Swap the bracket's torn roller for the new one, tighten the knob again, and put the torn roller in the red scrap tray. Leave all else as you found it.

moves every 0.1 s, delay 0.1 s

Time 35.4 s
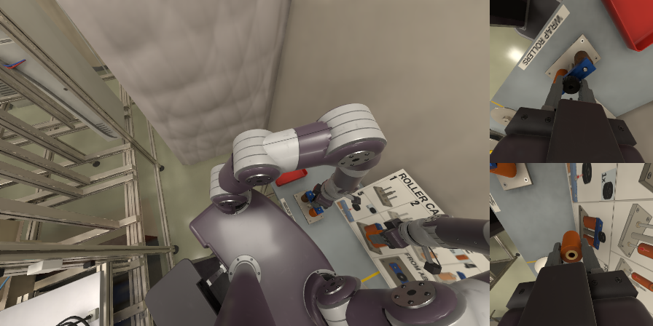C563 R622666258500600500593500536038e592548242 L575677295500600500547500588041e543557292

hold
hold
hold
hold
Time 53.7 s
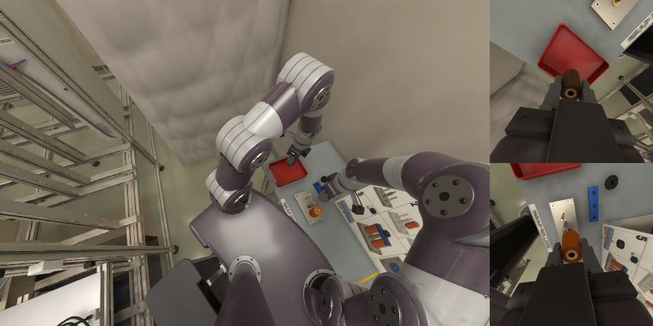C563 R579660297501600499593499536038e567545258 L555673343500600499429499430037e528553320

R481507514 L499516500501504500500
R490509506
R495511502
R498511500
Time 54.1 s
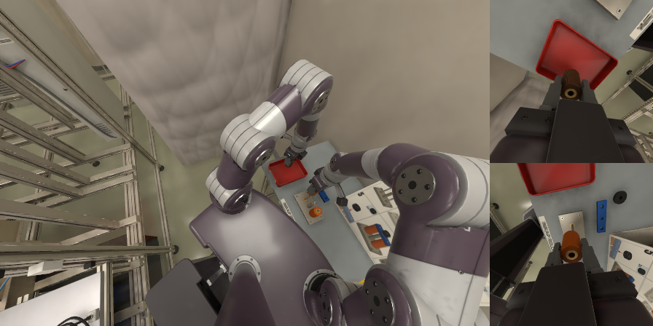C563 R572664302500600499593500536038e563548264 L555678344500600500424500435037e531558323

R500507499
hold
hold
L499499499
hold
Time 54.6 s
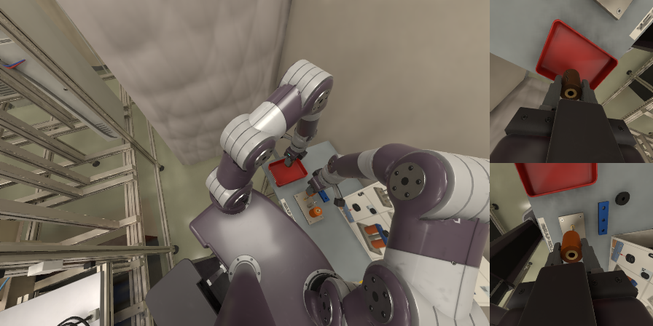C563 R572666303500600500593500536038e564551266 L555678344500600499424500435037e531558323

hold
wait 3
L501498498
R500499498
hold
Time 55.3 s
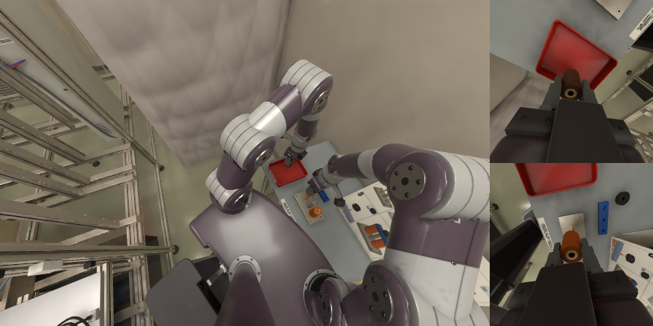C563 R572666303500600500593500536038e564550266 L555678344500600499424500435037e531558323

R500499499 L500499499
hold
R500500499
R503501495
R505503493
R504505494
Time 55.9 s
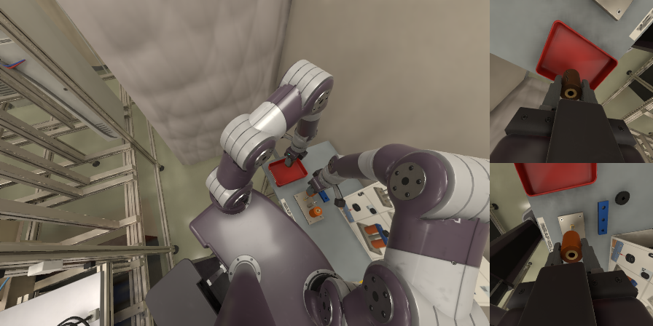C563 R573667302500600500593500536038e564551266 L555678344500600499424500435037e531558323

R501507497
R500510499
R500513499
R500520499
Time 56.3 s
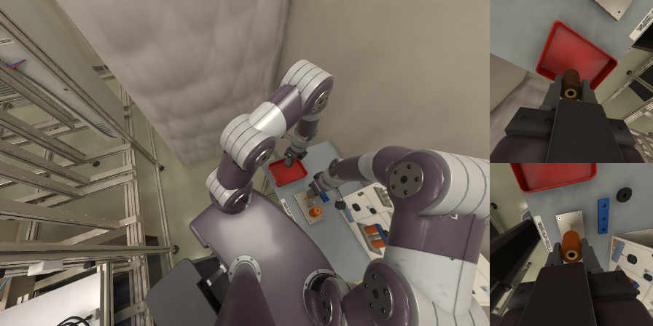C563 R574670301500600500593500536038e565553268 L555678344500600500424500435037e531558323

R500528498
R500531498
R500530498
R500525498
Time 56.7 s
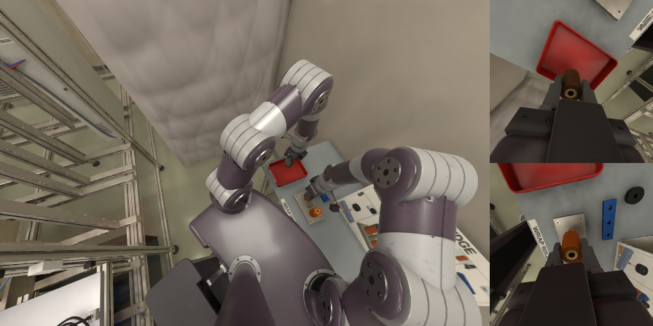C563 R574681301500600500593500536038e567560274 L555678344500600500424500435037e531558323

R500519498
R500510498
hold
hold
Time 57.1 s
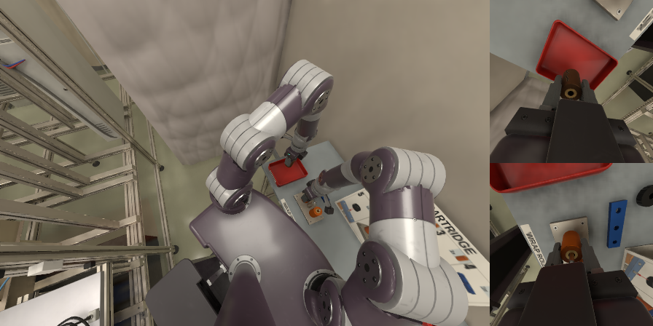C563 R574690301500600500593500536038e568567278 L555678344500600499424500435037e531558323

R500500498500500500518
hold
hold
hold
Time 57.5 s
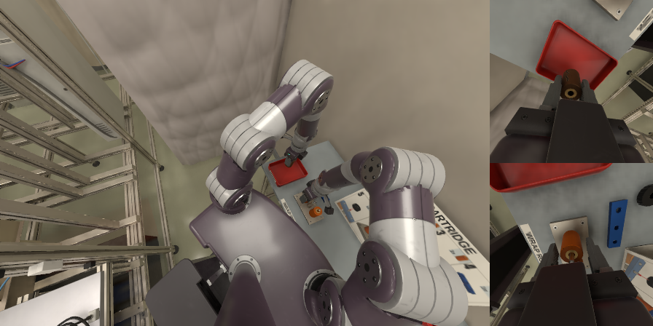C563 R574690301500600500593500536056e568567278 L555678344500600499424500435037e531558323

hold
R499499499
R499493499
R500481499
R501468500
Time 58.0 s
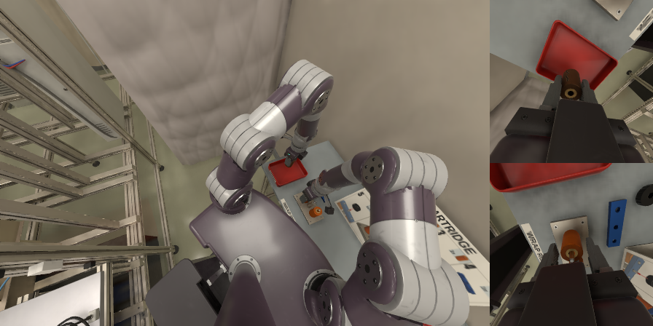C563 R574688301500600500593500536056e568566278 L555678344500600499424500435037e531558323

R503458501
R512462505
R527475511
R539492517
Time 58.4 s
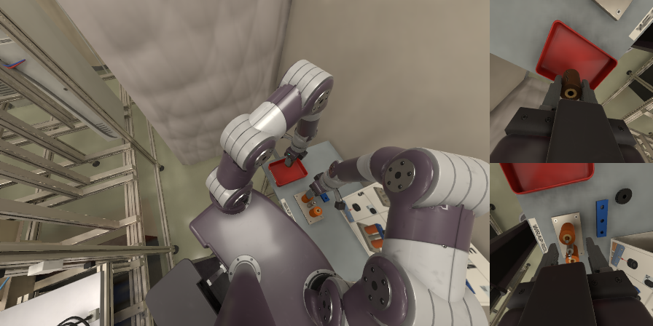C563 R578673303500600500593500536056e567555270 L555678344500600500424500435037e531558323

R544507519
R539522517
R526536511
R514540505
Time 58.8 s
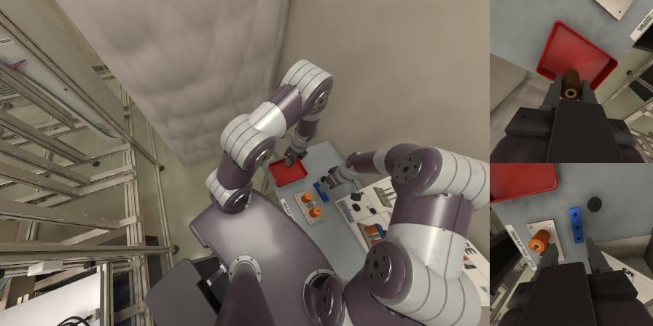C563 R594678310499600499593501536056e577561273 L555678344500600500424500435037e530558323

R505535501
R501523499
hold
R499502499
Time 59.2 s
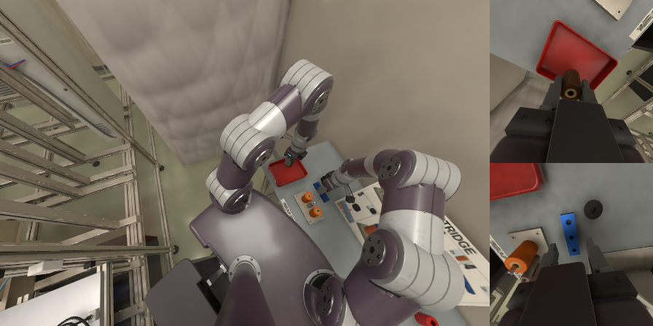C563 R597691311500600499593501536056e581573279 L555678344500600500424500435037e531558323

hold
hold
hold
R500510500
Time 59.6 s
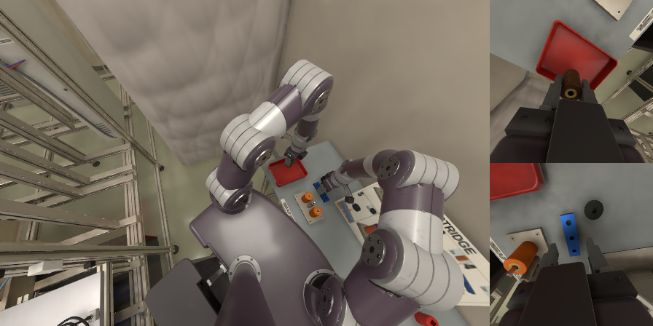C563 R597691311500600500593500536056e581573280 L555678344500600499424500435037e531558323

R499521500
R499524500
R499521500
R499513499
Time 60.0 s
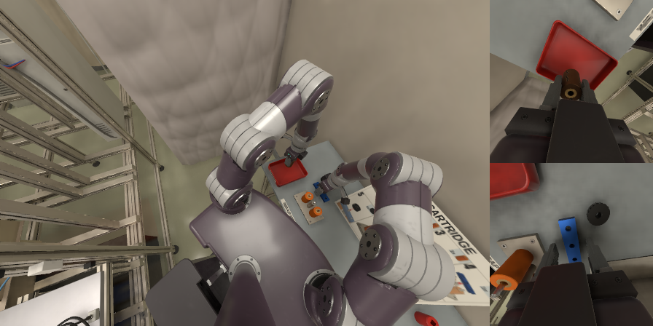C563 R597699311500600499593500536056e582579282 L555678344500600500424500435037e531558323

hold
R500499498
R500499498500501500460
R500499499500501500460
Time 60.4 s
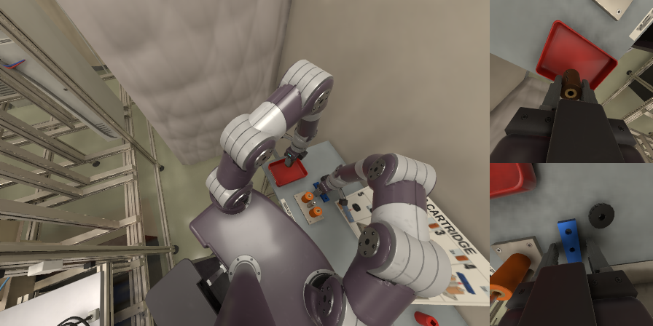C563 R597701311500600500593500536056e583582283 L555678344500600500424500435037e531558323

R500499499500500500461
hold
hold
R499499499
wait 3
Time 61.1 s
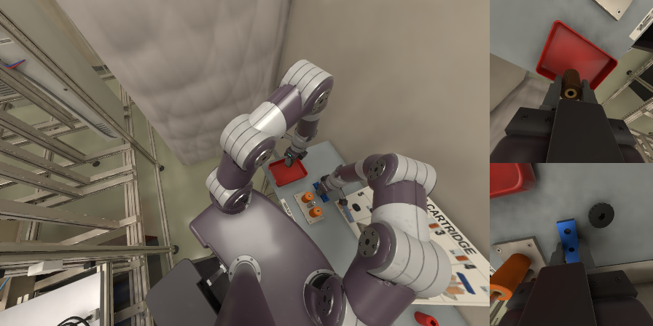C563 R596701311500600500593500536028e583582283 L555678344500600499424500435037e531558323

R500489499
R500476499
R500462499
R499452499
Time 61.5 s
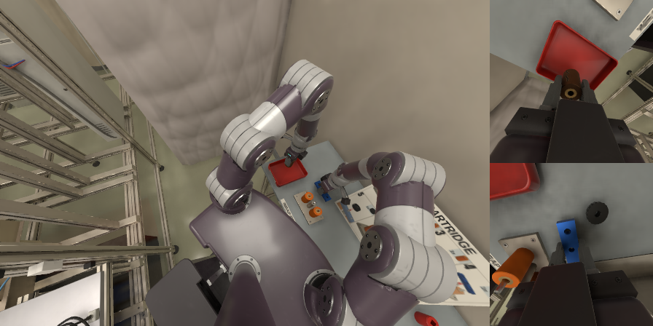C563 R596695311500600500593500536028e582578281 L555678344500600499424500435037e530558323

R499446499500500500500
R498445499
R493451493
R486461485
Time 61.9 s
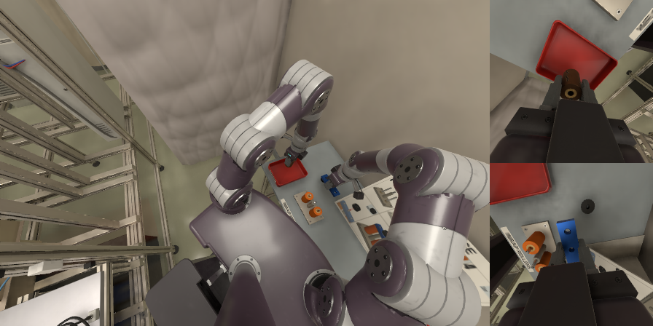C563 R596673311501600501593499536028e578562274 L555678344500600499424500435037e531558323

R475474475
R466486467
R465499466 L499499499501500500500
R470509471
